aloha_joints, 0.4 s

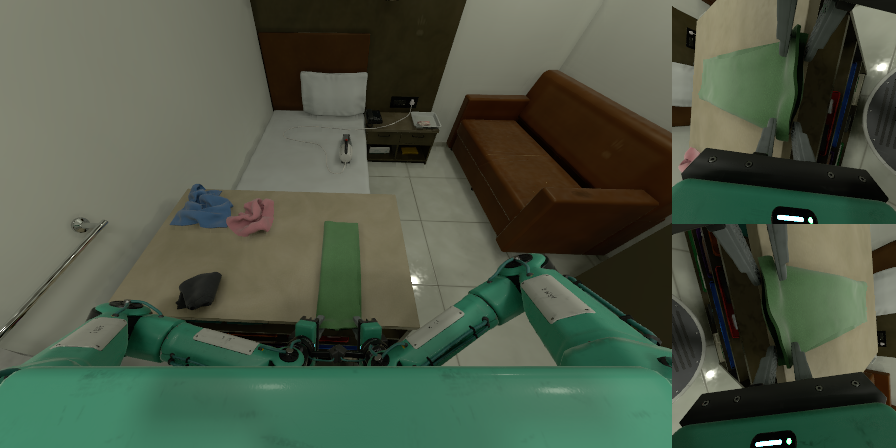R joints 52 28 -125 129 -15 -89 31, 324 -61 812, 67 22 -71, 73 -3 68, 22. L joints 36 35 -106 129 -19 -80 10, 327 47 812, 65 -27 -71, -73 3 -68, 23. Torso joints 719. Base. Head 0 50. Camera 131 0 1506, 64 0 -77, 0 -100 0
[0.620, 0.613, -1.848, 2.244, -0.338, -1.404, 0.175, 0.21, 0.913, 0.497, -2.183, 2.255, -0.254, -1.562, 0.535, 0.20, 0.719, 0.000, 0.000, 0.000, 0.000, 0.872]

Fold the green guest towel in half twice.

[0.616, 0.613, -1.850, 2.253, -0.341, -1.413, 0.173, 0.09, 0.906, 0.495, -2.184, 2.264, -0.262, -1.577, 0.532, 0.09, 0.719, 0.000, 0.000, 0.000, 0.000, 0.871]
